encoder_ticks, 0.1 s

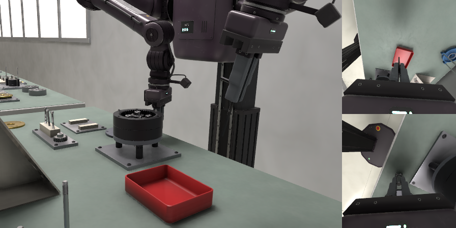R joints 96 6 -116 120 -65 -7 81, 276 2 43, 0 0 -100, 86 51 0, 11. L joints 142 70 -143 91 -81 29 24, 460 428 222, 4 -26 -97, 99 14 0, 5. Torso joints 778. Base. Camera 855 725 293, -64 -74 -22, -76 65 4
3140,2117,725,3414,1313,1966,2964,11,3660,2847,423,3078,1130,2380,2318,5,778,0,0,2048

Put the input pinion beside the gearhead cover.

3137,2121,724,3415,1317,1962,2965,22,3661,2847,423,3078,1130,2380,2318,0,778,0,0,2048
